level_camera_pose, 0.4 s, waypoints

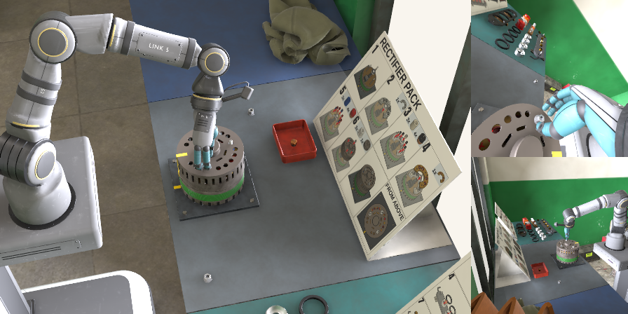R -84 1133 956, 0 100 0, -28 0 -96, 21, tips 13 22 104, 20 56 105, 5 56 105. Base. Camera 1279, -2 76 65, 100 2 0
R479783489500600500472500404021t500500500i500500500m500500500 B500500500

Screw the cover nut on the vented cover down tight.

R479783489500600500556500417021
